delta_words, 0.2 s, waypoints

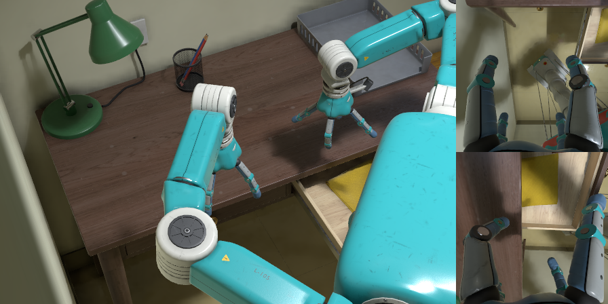R 180 1279 1294, 0 100 0, -32 0 -95, 89, tips 0 -54 123, 95 0 110, 0 49 123, -95 0 110. L -75 1117 991, 0 100 0, 37 0 93, 126, tips 0 73 123, 73 0 123, 0 -73 123, -73 0 123. Camera 2197, -4 72 69, 100 6 0

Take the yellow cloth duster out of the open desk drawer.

R right 60 down 110 near 46 tipnear 1 ccw 3 close 36t500521500i502500499m500481500r498500499 L right 0 tipaway 0
